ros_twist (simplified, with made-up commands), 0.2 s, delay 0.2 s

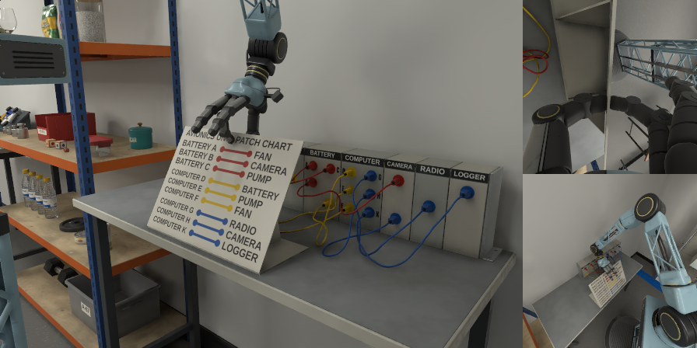R 482 -315 240, -46 21 -86, -79 34 51, 0, tips 0 -13 157, 30 95 176, 0 7 160, -30 96 176. Base. Camera -469 -713 412, 92 31 -24, 32 -95 -1

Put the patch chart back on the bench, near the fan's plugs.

twist: {linear: {x: 0.108, y: -0.050, z: 0.003}, angular: {x: 0.00, y: 0.00, z: 0.00}}
gripper: {position: 0.000}
thumb: {thumb_x: 0.000, thumb_y: 0.000, thumb_z: 0.000}
index: {index_x: 0.000, index_y: 0.000, index_z: 0.000}
middle: {middle_x: 0.000, middle_y: 0.000, middle_z: 0.000}
ring: {ring_x: 0.000, ring_y: 0.000, ring_z: 0.000}
cmd_vel: {linear: {x: 0.000, y: 0.000}, angular: {z: 0.00}}
